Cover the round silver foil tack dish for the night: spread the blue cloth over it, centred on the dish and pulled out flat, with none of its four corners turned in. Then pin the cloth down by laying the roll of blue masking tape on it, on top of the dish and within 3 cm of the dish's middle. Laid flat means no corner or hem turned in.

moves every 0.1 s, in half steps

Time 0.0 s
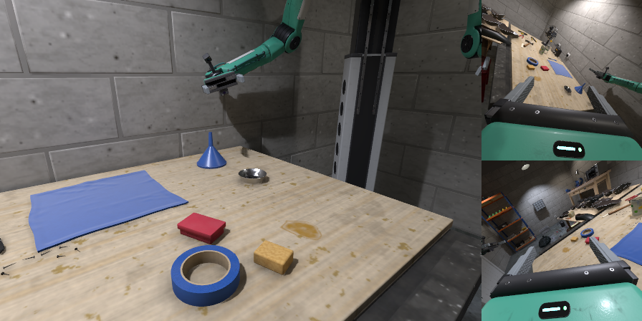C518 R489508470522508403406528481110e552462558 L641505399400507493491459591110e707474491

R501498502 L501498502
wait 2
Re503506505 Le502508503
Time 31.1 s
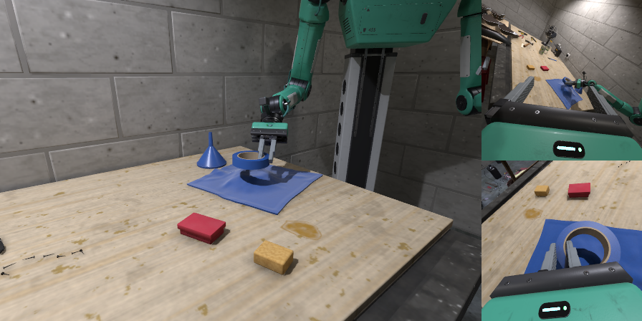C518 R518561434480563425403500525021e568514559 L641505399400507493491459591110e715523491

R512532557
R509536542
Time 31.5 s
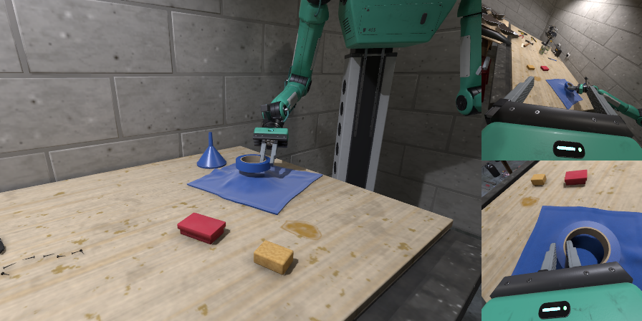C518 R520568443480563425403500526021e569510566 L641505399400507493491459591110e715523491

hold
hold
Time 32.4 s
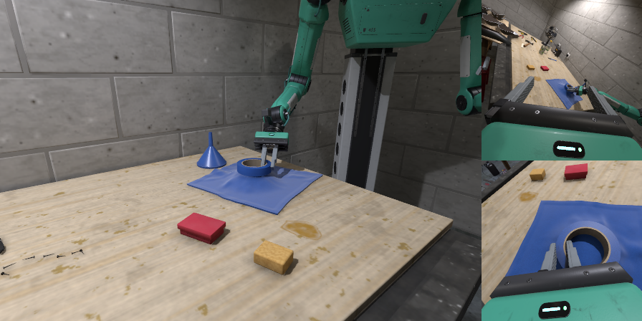C518 R521571444480563425403500525021e569510567 L641505399400507493491459591110e715523491

R501510502
R501498502
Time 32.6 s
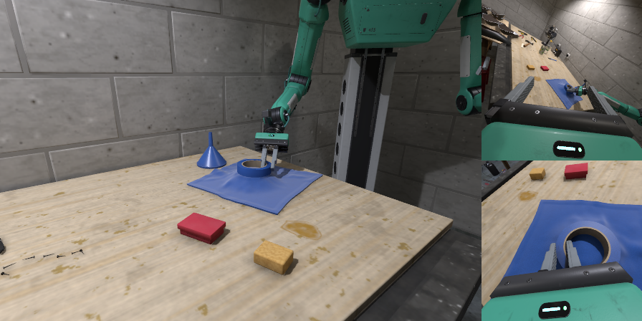C518 R521572444480563425403500525021e569510567 L641505399400507493491459591110e715523491

hold
hold
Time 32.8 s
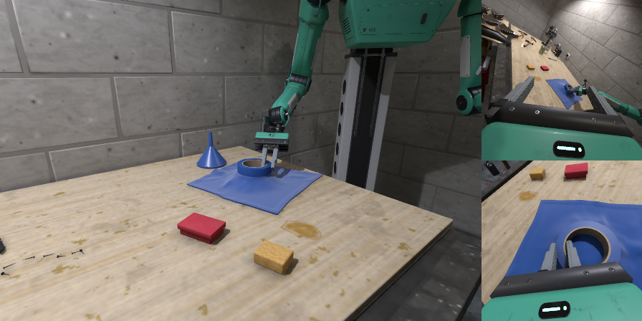C518 R521572444480563425403500525021e569510567 L641505399400507493491459591110e715523491

hold
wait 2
R498496501500500500526
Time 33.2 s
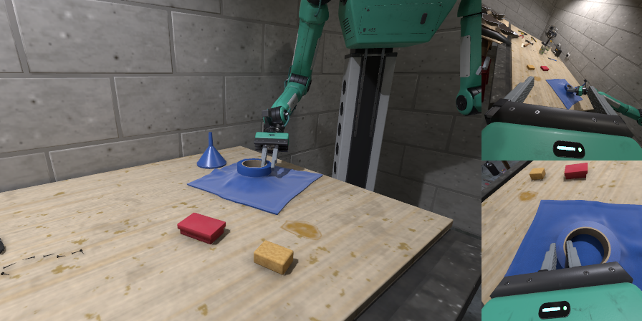C518 R521571444480563425403500525021e569510567 L641505399400507493491459591110e715523491

R498492501
R501482502
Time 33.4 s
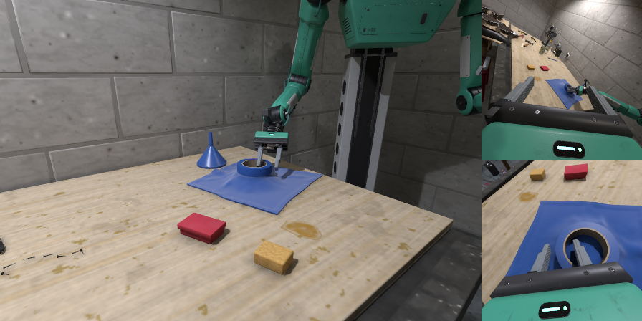C518 R521571444480563425403500525047e569510567 L641505399400507493491459591110e715523491

R503472505
R504462509500502500500
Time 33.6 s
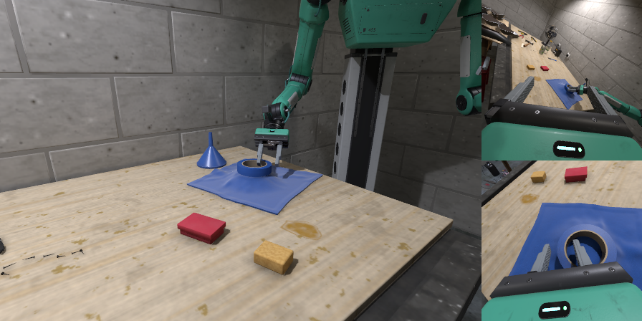C518 R521567445480563425403500526047e570509567 L641505399400507493491459591110e715523491

R503452515
R507440524500504500500
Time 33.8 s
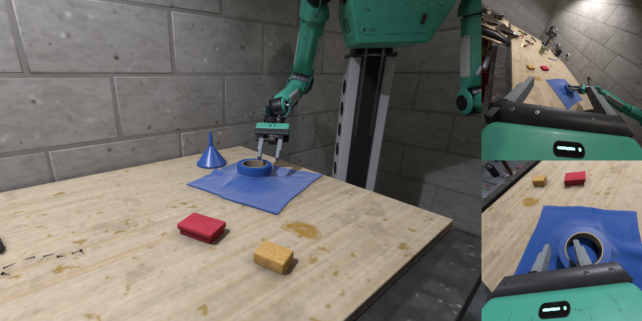C518 R522562447480563425404500527047e572508569 L641505399400507493491459591110e715523491

R508432533500508500500
R511428538500510500500
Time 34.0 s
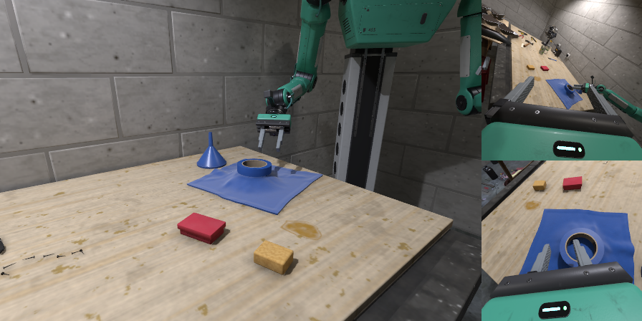C518 R522555450477563426405500530047e577506571 L641505399400507493491459591110e715523491

R509428539498508501500e570478515
R508440533498508501500e562482509
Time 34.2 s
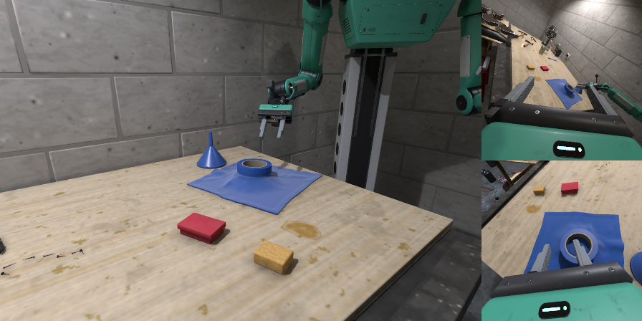C518 R524548454475563426405500533047e583504573 L641505399400507493491459591110e715523491

R507456524500506500500e542486508
R503476512
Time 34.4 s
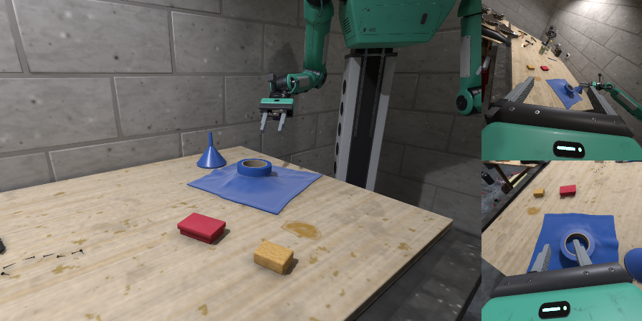C518 R524544456473563427406500534047e588502574 L641505399400507493491459591110e715523491

R501492504
hold
hold
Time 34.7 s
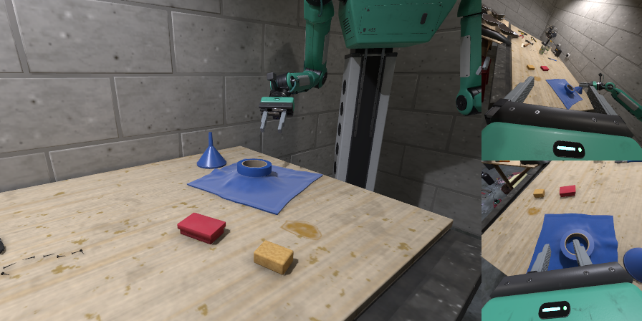C518 R524543456473563427406500534047e589502575 L641505399400507493491459591110e715523491

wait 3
R499500503
hold
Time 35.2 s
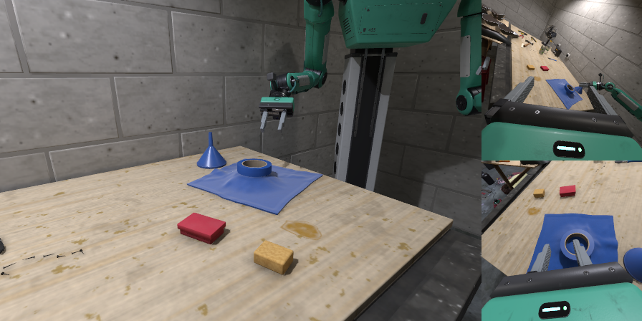C518 R524544457473563427406500534047e588502575 L641505399400507493491459591110e715523491

hold
R500500500
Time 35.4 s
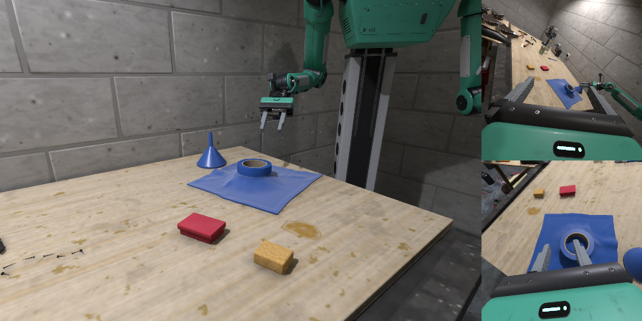C518 R524544457473563427406500534047e588502575 L641505399400507493491459591110e715523491

hold
hold
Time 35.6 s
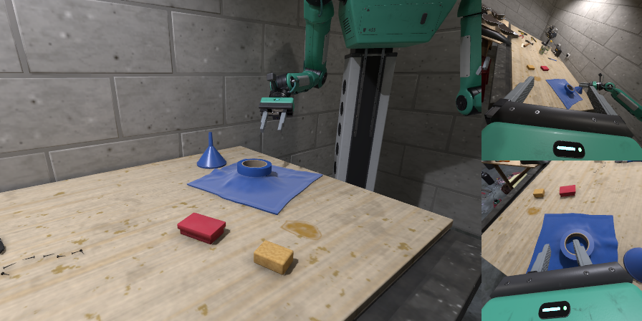C518 R524544457473563427406500534047e588502575 L641505399400507493491459591110e715523491

hold
hold
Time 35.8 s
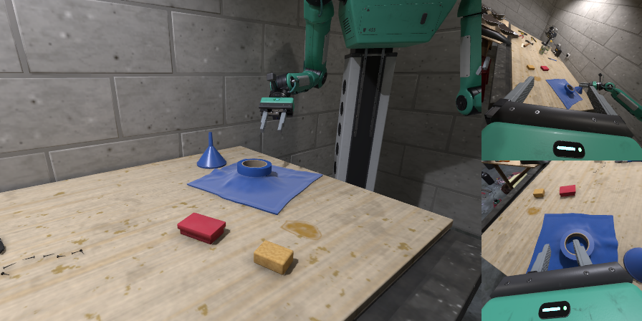C518 R524544456473563427406500534047e588502575 L641505399400507493491459591110e715523491

hold
hold
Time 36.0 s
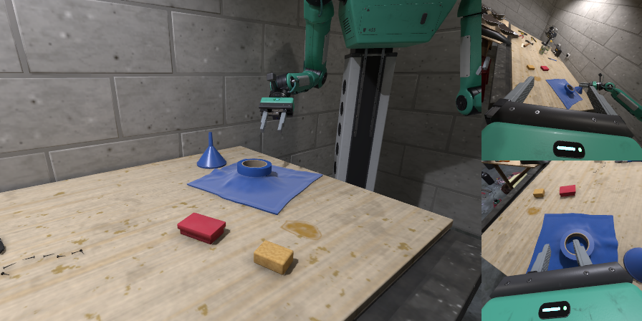C518 R524544456473563427406500534047e588502575 L641505399400507493491459591110e715523491

done
